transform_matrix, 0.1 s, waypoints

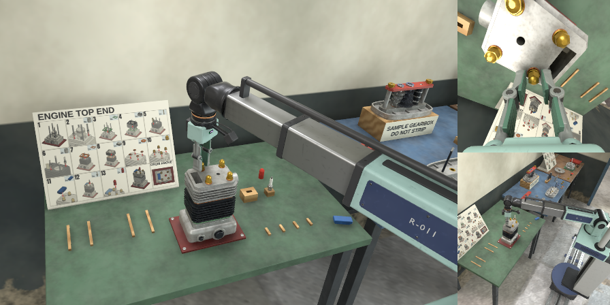R 750 299 229, 0 0 -100, -57 82 0, 22. Base. Camera -109 606 850, 77 -35 -54, -36 -93 8
matrix: -0.822 -0.570 0.003 0.750 -0.570 0.822 -0.001 0.299 -0.002 -0.002 -1.000 0.229; gripper: 0.022
base: 0.000 0.000 0.000

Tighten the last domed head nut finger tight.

matrix: -0.029 -1.000 0.002 0.750 -1.000 0.029 0.002 0.299 -0.002 -0.002 -1.000 0.229
